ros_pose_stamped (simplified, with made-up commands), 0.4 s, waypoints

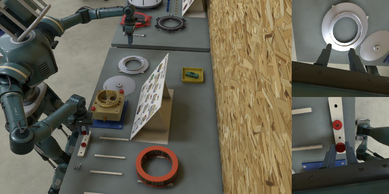R 334 -220 889, 0 0 -100, -99 -13 0, 24. L 456 472 973, 0 -18 -98, 2 -98 18, 43. Base. Camera 769 -1126 2019, -10 72 -68, 99 12 -1
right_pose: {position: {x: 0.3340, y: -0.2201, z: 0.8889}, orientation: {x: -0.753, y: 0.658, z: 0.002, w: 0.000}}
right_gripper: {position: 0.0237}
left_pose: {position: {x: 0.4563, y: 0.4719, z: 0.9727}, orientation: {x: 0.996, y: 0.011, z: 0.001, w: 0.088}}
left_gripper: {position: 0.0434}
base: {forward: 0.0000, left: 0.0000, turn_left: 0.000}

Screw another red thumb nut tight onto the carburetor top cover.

right_pose: {position: {x: 0.3332, y: -0.1901, z: 0.9315}, orientation: {x: -0.882, y: 0.471, z: 0.001, w: 0.001}}
right_gripper: {position: 0.0003}
left_pose: {position: {x: 0.4563, y: 0.4719, z: 0.9725}, orientation: {x: 0.996, y: 0.011, z: 0.001, w: 0.088}}
base: {forward: 0.0000, left: 0.0001, turn_left: 0.000}
